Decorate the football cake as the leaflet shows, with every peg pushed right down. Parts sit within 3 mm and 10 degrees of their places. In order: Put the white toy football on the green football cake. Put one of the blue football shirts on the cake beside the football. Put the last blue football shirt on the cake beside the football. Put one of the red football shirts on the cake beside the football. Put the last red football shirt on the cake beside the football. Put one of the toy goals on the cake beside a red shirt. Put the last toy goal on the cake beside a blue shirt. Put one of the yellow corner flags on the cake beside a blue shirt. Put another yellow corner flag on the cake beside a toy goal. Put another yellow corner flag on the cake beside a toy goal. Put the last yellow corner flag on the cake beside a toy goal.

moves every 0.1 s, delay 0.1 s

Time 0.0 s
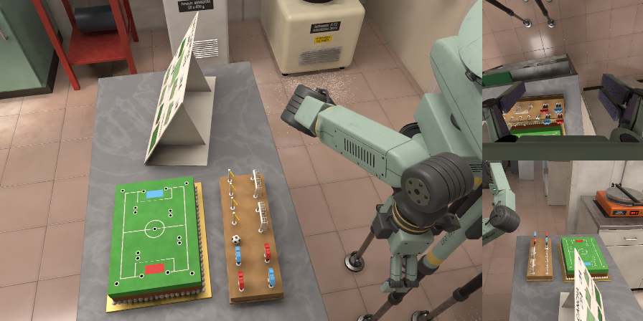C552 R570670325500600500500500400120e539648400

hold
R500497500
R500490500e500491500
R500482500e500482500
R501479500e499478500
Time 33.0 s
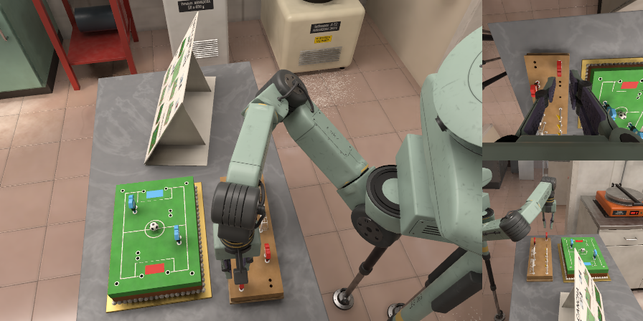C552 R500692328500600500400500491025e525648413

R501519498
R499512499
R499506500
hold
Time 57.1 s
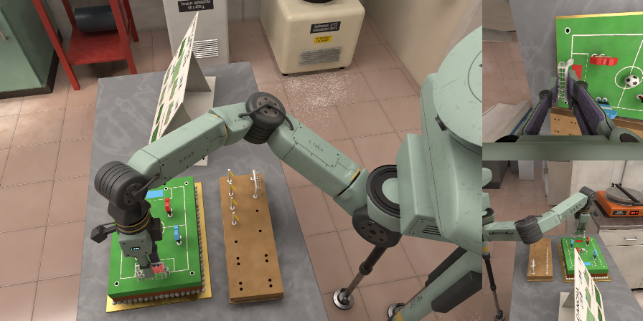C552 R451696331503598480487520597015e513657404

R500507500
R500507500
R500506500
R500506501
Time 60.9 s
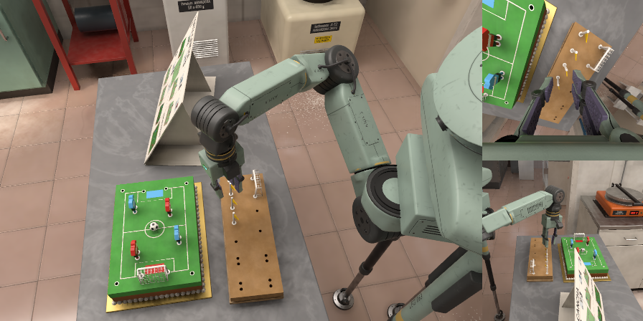C552 R498688381509600505589490545034e561646433

R538501543503530491500e542503512
R530506534502524493500e531508510
R520512522501515495500e520511509
R510520512501508497500e510511507
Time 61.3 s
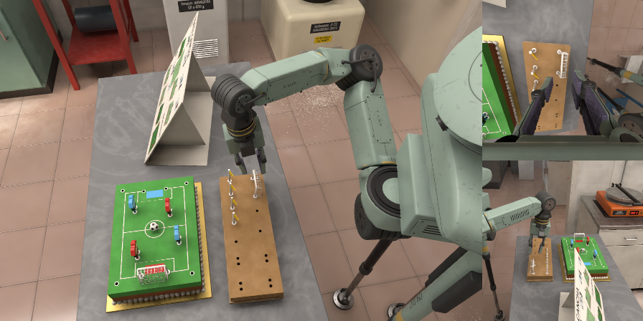C552 R510690395519598502597481513034e575649438

R504523505
R501518501
R500510500
R500504500
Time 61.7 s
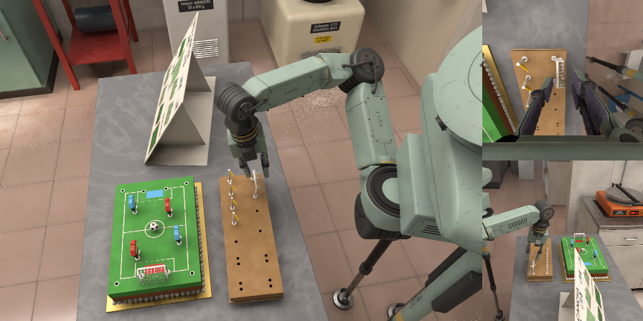C552 R512697396520598502597480510034e576652439

hold
hold
R500508500
R500516501
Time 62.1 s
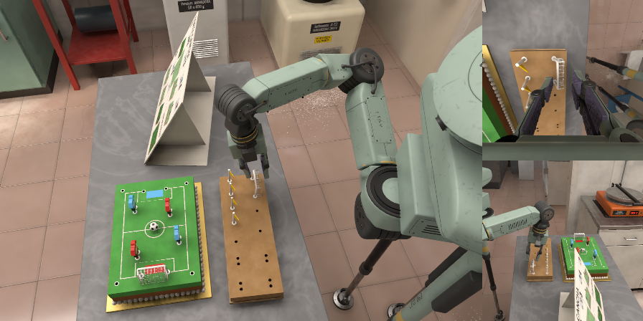C552 R512698396520598502597480510034e576653440

R500521501
R500519501500501500496
R501514499
R500508500500500500477
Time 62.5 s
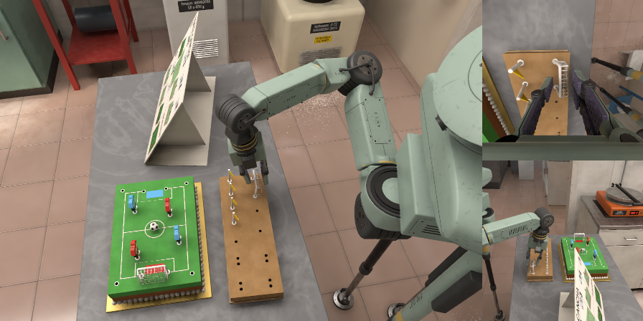C552 R512706397520598502597479509033e576655441

R500503500
R500501500
hold
R500500500500500500493
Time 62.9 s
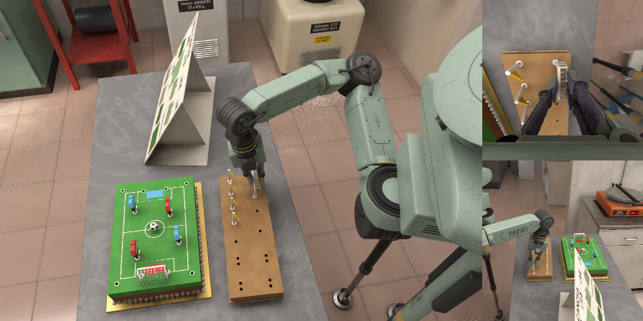C552 R512707397520598502597479509016e576656441

hold
R500499500500500500504
R500494500
R500486500
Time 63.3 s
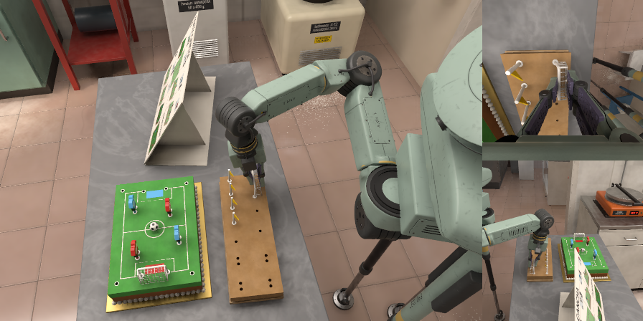C552 R512707397520598502597479509015e576656441

R500471500
R497458501500499500500
R490453500500494500500e487484491
R480458499500487500500
